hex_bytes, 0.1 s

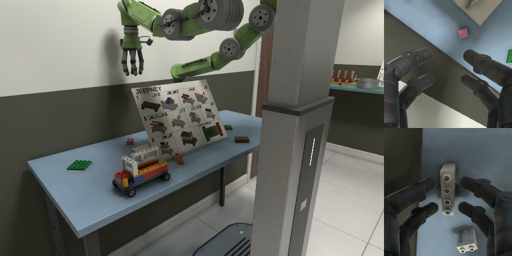R -86 370 1304, -8 99 8, 82 11 -57, 27, tips 19 -21 147, 18 21 147, -18 21 147, -18 -21 147. L -252 98 1089, 0 100 0, -16 0 -99, 36, tips 18 26 146, 18 -26 147, -18 -25 147, -18 26 147. Base. Camera 413, 0 31 95, 100 0 0

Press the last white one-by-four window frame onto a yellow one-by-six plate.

80180380B800800800C97800800800800800800800800800800800800800800800800800800B64800800800800800800800800800800800800800800800
